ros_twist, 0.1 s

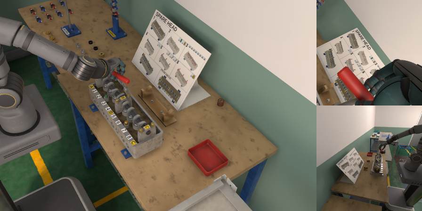R 427 -114 293, 31 10 -95, 87 37 32, 12, tips 13 25 104, 18 50 105, 3 49 105. Base. Camera 29 -981 1101, 39 58 -72, 84 -54 2

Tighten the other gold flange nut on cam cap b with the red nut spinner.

twist: {linear: {x: 0.005, y: 0.000, z: -0.018}, angular: {x: 0.00, y: 0.00, z: 0.00}}
gripper: {position: 0.000}
thumb: {thumb_x: 0.000, thumb_y: 0.000, thumb_z: 0.000}
index: {index_x: 0.000, index_y: 0.000, index_z: 0.000}
middle: {middle_x: 0.000, middle_y: 0.000, middle_z: 0.000}
cmd_vel: {linear: {x: 0.000, y: 0.000}, angular: {z: 0.00}}
